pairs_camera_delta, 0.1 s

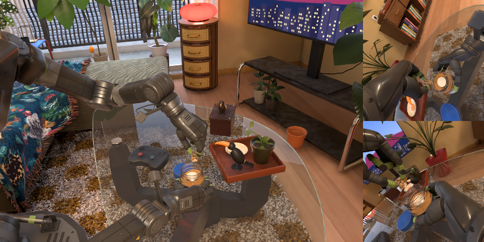R 34 190 896, 8 -19 98, 100 -3 -8, 73, tips 15 3 124, 21 92 126, 4 91 126, -12 91 122, -27 86 110. L 38 95 861, 17 77 61, -77 -29 57, 5, tips 15 -33 124, 15 -61 125, 7 -45 63, -10 -41 56, -22 -41 51. Camera 680, -6 -86 -51

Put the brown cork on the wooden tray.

R: position x=-1 y=+1 z=-5 rotation rx=+0.0 ry=-0.1 rz=+0.1 grip=+2 thumb thumb_x=+0 thumb_y=-1 thumb_z=+0 index index_x=+0 index_y=+2 index_z=+0 middle middle_x=+0 middle_y=+1 middle_z=+0 ring ring_x=+0 ring_y=+3 ring_z=+0 little little_x=+1 little_y=+1 little_z=+0 | L: position x=+24 y=-31 z=+34 rotation rx=+0.3 ry=+4.3 rz=+2.6 grip=-5 thumb thumb_x=+1 thumb_y=-13 thumb_z=-5 index index_x=+2 index_y=+14 index_z=-5 middle middle_x=+0 middle_y=+0 middle_z=+0 ring ring_x=+0 ring_y=+0 ring_z=+0 little little_x=+0 little_y=-1 little_z=-1
